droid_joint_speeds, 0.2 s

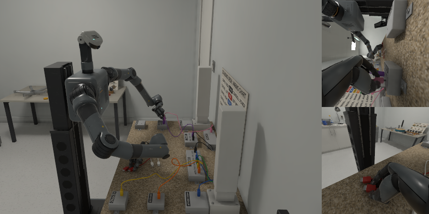R joints 32 52 -59 90 -87 94 104, 305 -176 15, -38 -37 -85, -58 81 -10, 6, tips 17 28 124, 24 58 125, 6 44 73, -13 40 64. L joints 50 77 -119 58 26 92 -20, 466 433 68, 59 -57 -57, 45 82 -36, 0, tips 17 -36 123, 25 -58 125, 6 -45 64, -14 -43 56. Torso joints 650. Base. Camera 497 -1399 808, -3 94 -34, 100 3 0

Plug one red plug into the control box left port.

[0.00, 0.00, 0.00, 0.00, 0.00, 0.00, 0.00, 1.00, 0.000, 0.009, -0.004, -0.003, -0.006, -0.003, 0.000, 0.000, -0.014, 0.000, 0.000, -0.013, 0.00, 0.00, 0.00, 0.00, 0.00, 0.00, 0.00, 1.00, -0.001, -0.008, -0.003, -0.002, 0.010, -0.006, 0.000, 0.000, 0.000, 0.000, 0.000, 0.000, 0.000, 0.000, 0.000, 0.00]
